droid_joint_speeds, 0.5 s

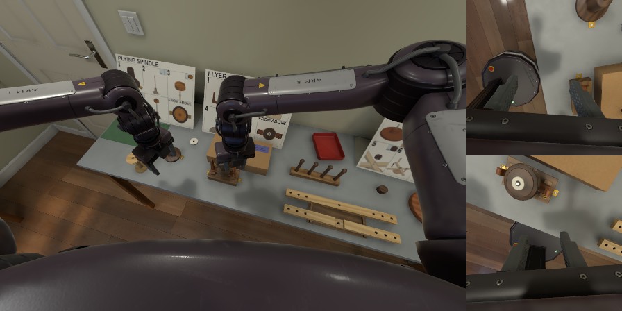R joints 96 10 -107 96 -73 4 161, 423 15 217, 0 0 -100, 26 -97 0, 44. L joints 100 57 -112 113 -75 -1 -152, 426 254 217, 0 0 -100, 89 -46 0, 74. Torso joints 853. Base. Head 3 57. Camera 128 4 750, 53 3 -85, 5 -100 0

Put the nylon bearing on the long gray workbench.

[0.00, 0.01, 0.00, 0.01, 0.00, 0.00, 0.01, 0.60, 0.00, 0.00, 0.00, 0.01, 0.00, 0.00, 0.01, 0.33, 0.000, 0.132, -0.014, 0.227, 0.00, 0.00]
